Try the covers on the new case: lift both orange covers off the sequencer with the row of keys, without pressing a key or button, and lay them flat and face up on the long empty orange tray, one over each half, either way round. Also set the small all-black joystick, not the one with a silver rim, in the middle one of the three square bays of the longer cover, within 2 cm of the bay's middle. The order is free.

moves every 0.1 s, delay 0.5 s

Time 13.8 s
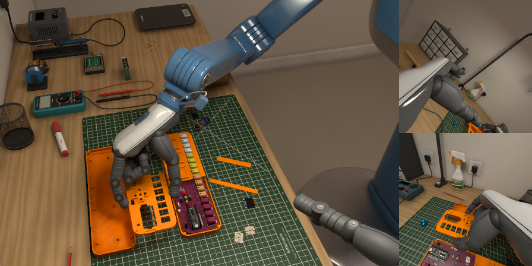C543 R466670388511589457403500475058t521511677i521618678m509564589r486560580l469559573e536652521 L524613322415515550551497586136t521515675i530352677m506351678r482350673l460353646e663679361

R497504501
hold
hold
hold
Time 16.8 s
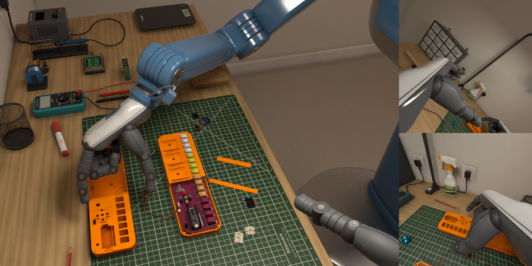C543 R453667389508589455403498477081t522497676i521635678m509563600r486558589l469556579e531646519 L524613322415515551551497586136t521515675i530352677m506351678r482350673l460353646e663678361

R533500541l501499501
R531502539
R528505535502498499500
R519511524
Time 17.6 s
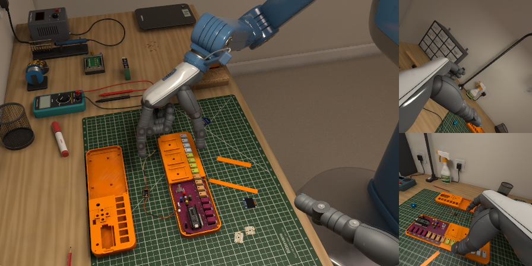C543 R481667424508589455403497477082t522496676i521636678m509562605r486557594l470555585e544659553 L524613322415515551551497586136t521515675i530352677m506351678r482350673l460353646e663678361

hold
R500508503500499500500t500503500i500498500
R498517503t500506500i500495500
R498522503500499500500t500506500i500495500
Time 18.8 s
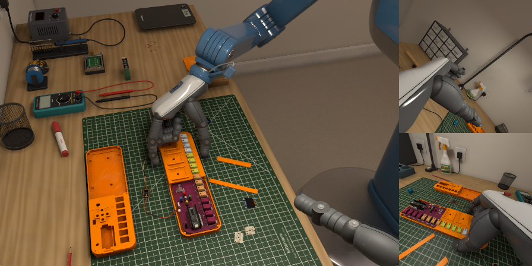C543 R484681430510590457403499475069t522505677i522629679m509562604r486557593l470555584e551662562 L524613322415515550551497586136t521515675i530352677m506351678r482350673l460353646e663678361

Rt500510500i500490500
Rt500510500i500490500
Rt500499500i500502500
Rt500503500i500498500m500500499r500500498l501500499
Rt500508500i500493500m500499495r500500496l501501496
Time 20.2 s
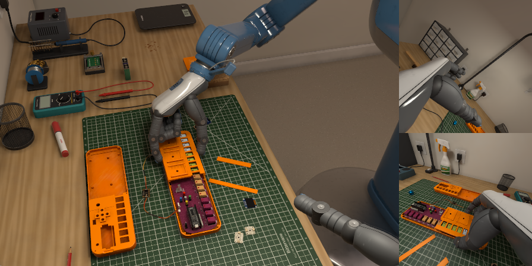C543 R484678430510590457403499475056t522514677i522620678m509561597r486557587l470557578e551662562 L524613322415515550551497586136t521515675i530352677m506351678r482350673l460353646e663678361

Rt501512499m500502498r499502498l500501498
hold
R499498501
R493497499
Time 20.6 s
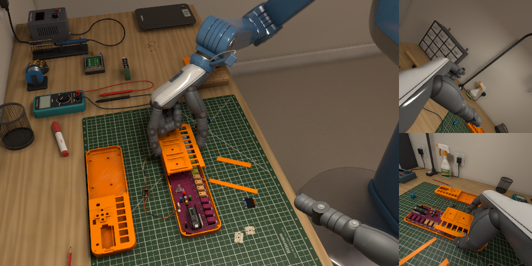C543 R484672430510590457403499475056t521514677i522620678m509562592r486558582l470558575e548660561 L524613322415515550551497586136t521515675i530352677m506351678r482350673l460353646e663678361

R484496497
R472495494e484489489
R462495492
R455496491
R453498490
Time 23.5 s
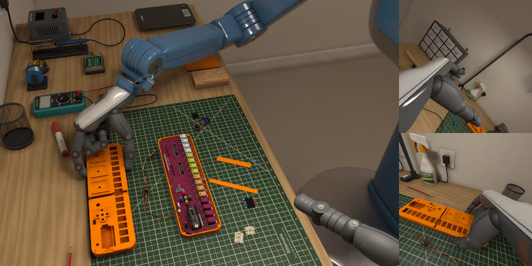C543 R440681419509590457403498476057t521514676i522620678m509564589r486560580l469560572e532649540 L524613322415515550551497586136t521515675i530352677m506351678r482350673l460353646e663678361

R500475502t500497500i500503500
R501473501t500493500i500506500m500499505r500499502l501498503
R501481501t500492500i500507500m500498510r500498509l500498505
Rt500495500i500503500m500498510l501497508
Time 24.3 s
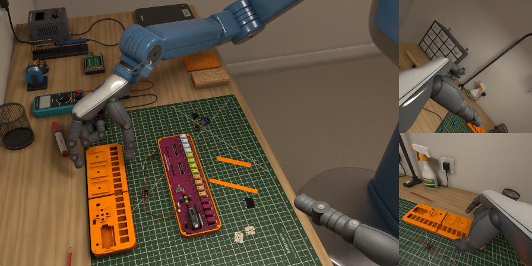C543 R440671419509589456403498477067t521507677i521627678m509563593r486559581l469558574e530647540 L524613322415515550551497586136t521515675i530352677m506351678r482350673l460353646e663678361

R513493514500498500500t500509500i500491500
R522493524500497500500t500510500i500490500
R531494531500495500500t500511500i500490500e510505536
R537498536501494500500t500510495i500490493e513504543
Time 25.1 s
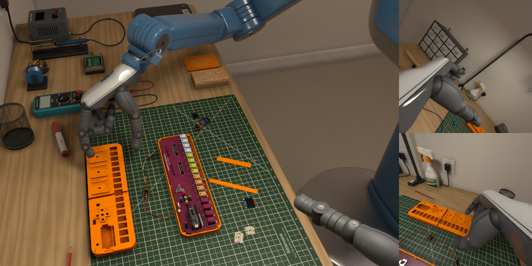C543 R446669426510590457404498474054t521515677i521618678m509562606r486557594l470555585e532647546 L524613322415515551551497586136t521515675i530352677m506351678r482350673l460353646e663678361

R539500539501491499500t501505492i500496497
R539500539501491498500t501505494i500497500
R539500539501491498500i500497500
R539500539501492498500t500502500
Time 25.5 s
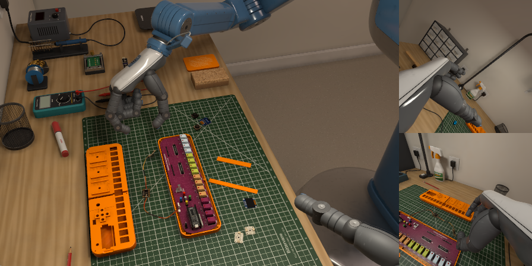C543 R460668440513590459406498466034t522527665i522604664m509562606r486557594l470555585e539649565 L524613322415515550551497586136t521515675i530352677m506351678r482350673l460353646e664678361

R539503538501493498500t500502500
R534512534501494498500t501504500i500499500
R529521529501495498500t501502499i500498499m500500499l500501499
R519524519t501504499i501496499m500500497r500500497l500501497
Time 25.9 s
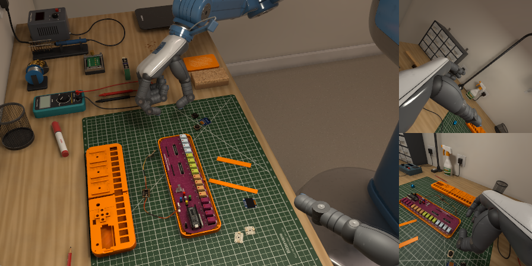C543 R479668457518591462411498454025t523533655i524597657m509561606r486557594l470555585e548648585 L524613322415515551551497586136t521515675i530352677m506351678r482350673l460353646e663678361

R510521510500499499500t500502500i500499500m500501500r499500500l500501500
R504513504i500499500m500501500r499500500l501500500
Ri500502501m500500502r500500502l500499501
Ri500501500
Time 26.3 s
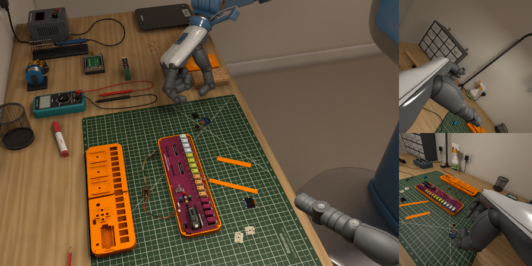C543 R494671472521591465415499447021t524536655i524595656m509561606r486557594l470555585e559644603 L524612322415515550551497586136t521515675i530352677m506351678r482350673l460353646e663678361

hold
R500500500t500502500i500498500
R496503497i500499500r500500499
R491507494t500504499i500497499m500500497r500500497l501501498
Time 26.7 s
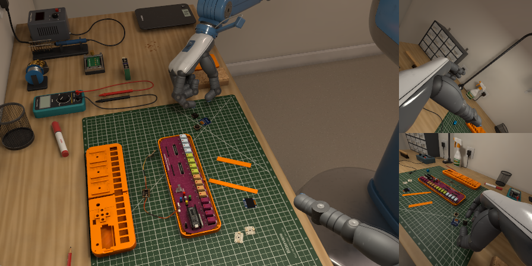C543 R497679476522591465416500446018t524539654i524593656m509562604r485557593l470556584e565643609 L524613322415515550551497586136t521515675i530352677m506351678r482350673l460353646e663678361

R490513493t500501500i500498500m500501500r500500499l501500500
R491517494t500501500i500498500m500501500
R495515497t500499501i500500501m500500502r500500502
R499510500t501500500i500498500m500500501r500500501
R501504501i500499500
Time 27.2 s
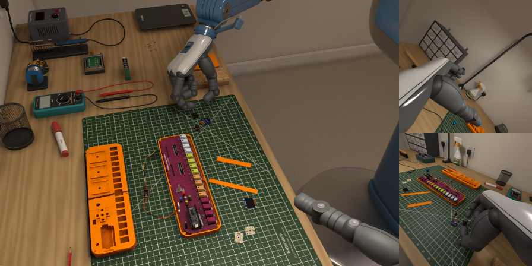C543 R496680475523591465416500446015t524541654i525593656m509561605r486557594l469555584e565644608 L524612322415515550551497586136t521515675i530352677m506351678r482350673l460353646e663678361

Ri500500499
Ri500501500
hold
Rt499501500i500499500
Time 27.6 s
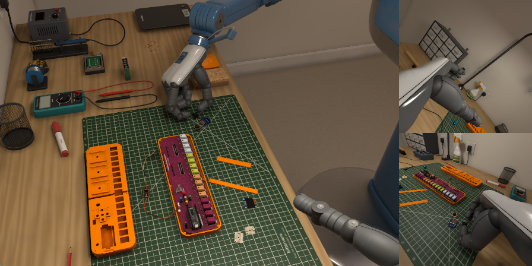C543 R493686473523591465416500445014t524542655i525592657m509562605r486557594l470555584e564647604 L524613322415516550551497586136t521515675i530352677m506351678r482350673l460353646e663678361

Rt499505500i500495500
hold
Ri500495500
Rt500502500i500495500
Ri500495500
Rt500502500i500495500
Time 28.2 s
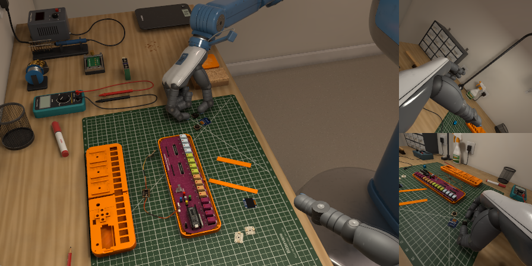C543 R493687473523591465416500446013t525542654i525591656m509562606r486557594l470555584e564647604 L524613322415515550551497586136t521515675i530352677m506351678r482350673l460353646e663678361

Rt500503501i501495500
Rt500504501i501495500
Rt500499500i500499499
Rt500502498i500497498m500500499r500500499l500501499
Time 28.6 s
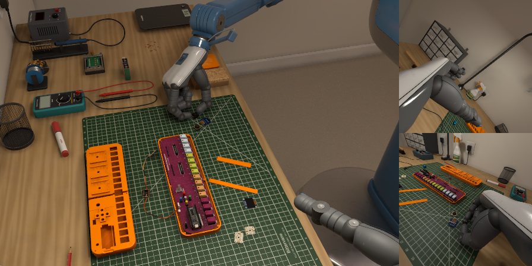C543 R493687473523591465416500446005t524547654i525586657m509562606r486557594l470555584e564647604 L524613322415515550551497586136t521515675i530352677m506351678r482350673l460353646e663678361

Rt501503497i501496497m500499495r500500496l501501497
Rt501504498r500500496l501501496
Rt501505498m500500495r500500496l501501496
Rm500500495r500500496l500500496
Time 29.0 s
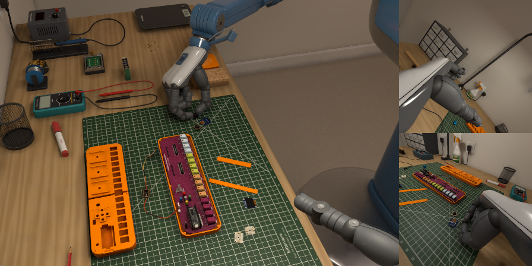C543 R493687473523591465416500446001t524549656i526581658m509562605r486557594l470555584e564647604 L524613322415515550551497586136t521515675i530352677m506351678r482350673l460353646e663678361

Rr500500496l500501497
Rm500500496r500501496l500501497
R501498500m500500496r500501496l500501497
R501490500
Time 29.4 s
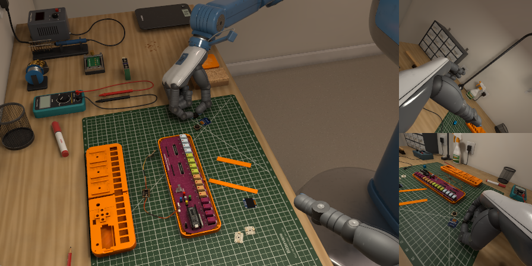C543 R493687473523591465416500446001t524548655i526580657m509561602r486557591l470556582e564647604 L524613322415515550551497586136t521515675i530352677m506351678r482350673l460353646e663678361

R500479500m500501497r499502498l500501498
R497464497500501500500
R492456492500503500500
R481463480500504500500i500496499m500501500r500501499
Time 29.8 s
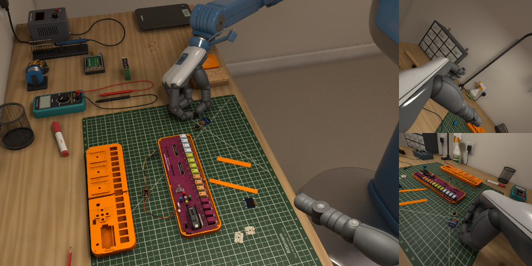C543 R493687473523591465416500446001t524549655i526581657m509561596r486557586l470557577e564647604 L524613322415515550551497586136t521515675i530352677m506351678r482350673l460353646e663678361

R469476469500505500500
R462488461500506500500e465507452
R460495460500507500500
R461498460500507501500
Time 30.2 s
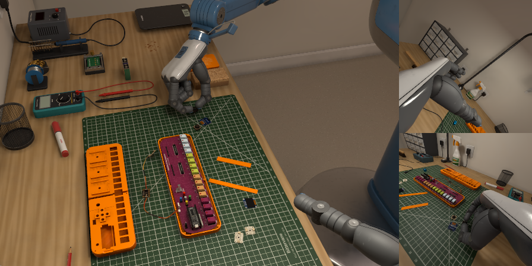C543 R492679473522591465416500446002t524549655i526581657m509562592r486559582l469558574e562645604 L524612322415515550551497586136t521515675i530352677m506351678r482350673l460353646e663678361

R461498461500508501500
R461498461500508502500
R461498460500508502500
R461499460500508502500
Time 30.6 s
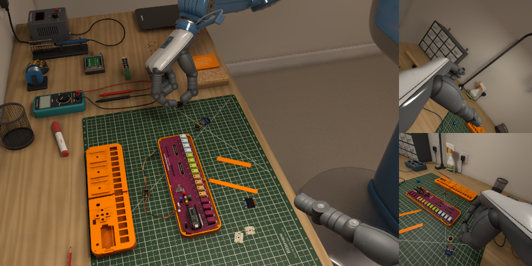C543 R481668461520591463412500452002t524549655i526581658m509563592r486560582l469559574e550646590 L524613322415516550551497586136t521515675i530352677m506351678r482350673l460353646e663678361

R460499461499508502500
R460499461499507502500
R461501462500507502500
R465510465e487488455
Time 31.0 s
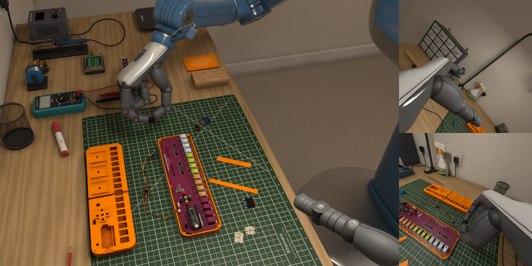C543 R465668446518591462408502460002t524549655i526581658m509563592r486560582l469559574e539648569 L524613322415516550551497586136t521515675i530352677m506351678r482350673l460353646e663678361

R471520472500504503500
R482524484
R494522494
R500514501
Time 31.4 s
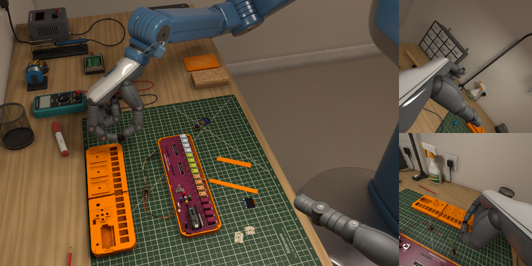C543 R446668427515591460405502470002t524549655i526581658m509563592r486560582l469559574e530645548 L524613322415516550551497586136t521515675i530352677m506351678r482350673l460353646e663678361

R501506502
hold
hold
R501499501
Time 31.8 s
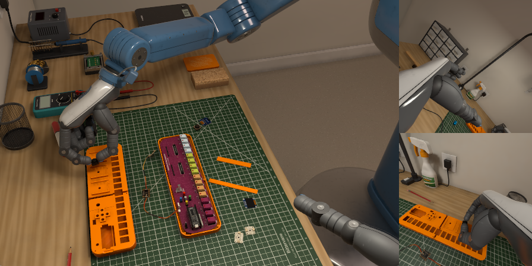C543 R434675415513591461404502474002t524549655i526581658m509563592r486560582l469559574e526641532 L524613322415515550551497586136t521515675i530352677m506351678r482350673l460353646e663678361

hold
R501500502
R501502502500501500500
R502504502500502500500
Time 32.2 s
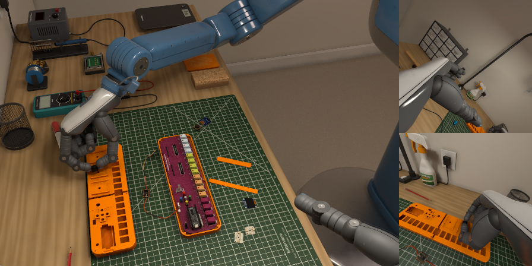C543 R433679415511591460403500475002t524549655i526581658m509563592r486560582l469559574e528643532 L524612322415515550551497586136t521515675i530352677m506351678r482350673l460353646e663678361

R502504501
R501504501
R500503501
R501503502
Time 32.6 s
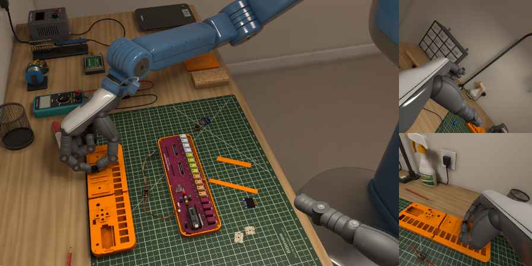C543 R434679415510591460403500475002t524549655i526581658m509563592r486560582l469559574e528643532 L524613322415515550551497586136t521515675i530352677m506351678r482350673l460353646e663678361

R501502501
R501501501
R501499501
hold
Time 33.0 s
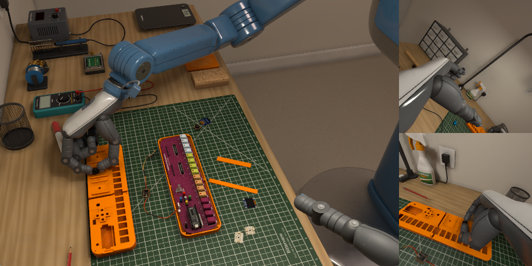C543 R434681415510591460403500477002t524549655i526581658m509563592r486560582l469559574e529644532 L524613322415515550551497586136t521515675i530352677m506351678r482350673l460353646e663678361

hold
hold
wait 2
Rt500503499
R500498501499500500500t500501499i500498499
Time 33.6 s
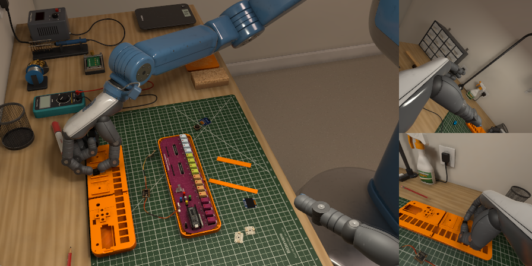C543 R434682415510591460403500477002t524549655i526581658m509563592r486560582l469559574e529645532 L524613322415515550551497586136t521515675i530352677m506351678r482350673l460353646e663678361

R500497501t500499500i500501500
R501494501
R501485501t500499500i500502500
R501475502t500496500i499505499m500500503r500499503l501498503
R504464506t500493500i499508499m500500508r500499505l501497505
R510458512t500491500i499510499m500498510l501497505
R518459522t499489502i499510500m500499508r500500503l500499506
R525464530t499489502i499510500m500499505r500500503l500500505
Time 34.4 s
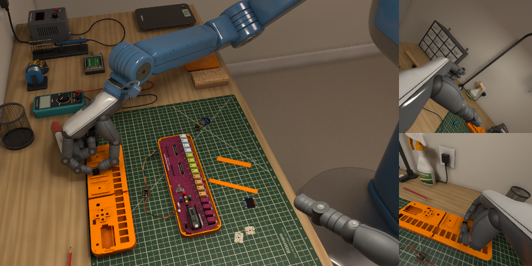C543 R434681415510591459403500477003t524548655i526582658m509563592r486560582l469559574e529645532 L524613322415515550551497586136t521515675i530352677m506351678r482350673l460353646e663678361

R527471535t496490507i498510504m500500503r500500503e502499533
R527475533t495491512i498510509r500500503l501500502e502498532
R521481526t498493515i498510515r500500503
R515487518t501494512i499509516
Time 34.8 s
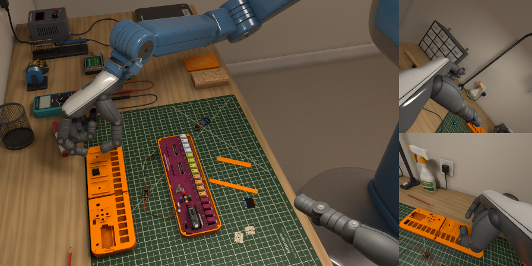C543 R436666418509591459403499477016t524540655i525592656m509562601r486559587l470555579e527642535 L524613322415515550551497586136t521515675i530352677m506351678r482350673l460353646e663678361

R508494510t503494507r500499502
Rt502497503i500503504
R502500501t502499501i500501501r500499502
Rt501499501
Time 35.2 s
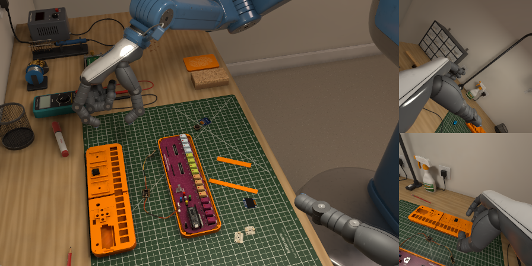C543 R447654431508591459403498478037t520526666i522606664m509561605r486559591l470555584e529643549 L524612322415515550551497586136t521515675i530352677m506351678r482350673l460353646e663678361

R501499501t499498500
Rt498499500
hold
hold
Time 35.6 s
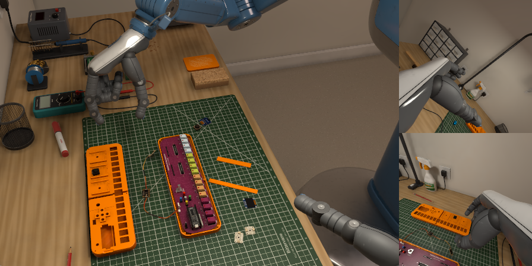C543 R449652434509591459403499477047t522520676i521614678m509562605r486558593l470555584e529643554 L524613322415515550551497586136t521515675i530352677m506351678r482350673l460353646e663678361

hold
hold
hold
hold
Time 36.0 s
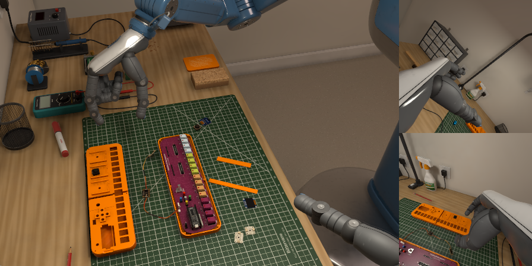C543 R449652434510591459403500477048t522519676i521615678m509562605r486557594l470555584e529642554 L524613322415515550551497586136t521515675i530352677m506351678r482350673l460353646e663678361

hold
hold
hold
hold
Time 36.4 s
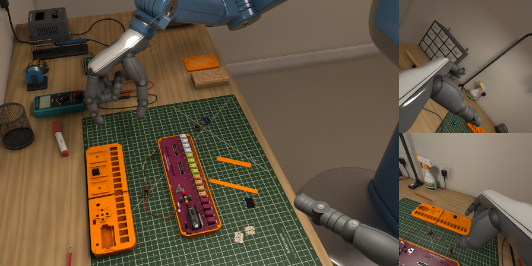C543 R449652434510591459403500477048t521519676i521615678m509562605r486557594l470555584e529642554 L524613322415515550551497586136t521515675i530352677m506351678r482350673l460353646e663678361

hold
hold
hold
hold
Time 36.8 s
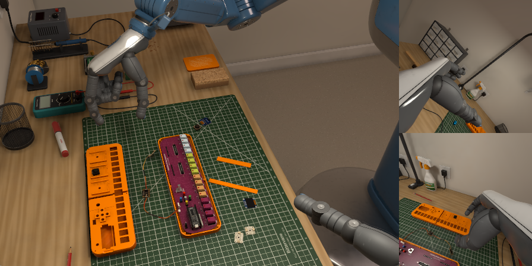C543 R449652434510591459403500477048t521519676i521615678m509562605r486557594l470555584e529642554 L524613322415515550551497586136t521515675i530352677m506351678r482350673l460353646e663678361

done
